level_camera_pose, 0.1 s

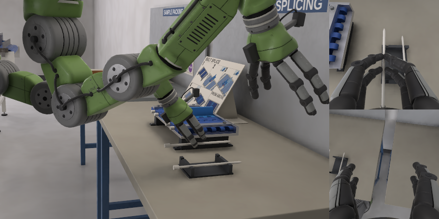R 242 127 712, 44 87 23, 46 0 -89, 126, tips 18 -74 147, 18 74 147, -18 74 147, -18 -74 147. L 113 340 1091, 58 80 17, 29 0 -96, 0, tips 19 5 147, 18 -8 146, -18 -10 147, -18 9 147. Base. Camera 427, 1 22 97, 100 -4 0
R560532428544587523546500411126t500500500i500500500m500500500r500500500 L528585523558580517529500404000t500500500i500500500m500500500r500500500 B500500500

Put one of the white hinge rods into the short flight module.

L521580530558580517529500404000t500498499i500504498m500506498r500492497
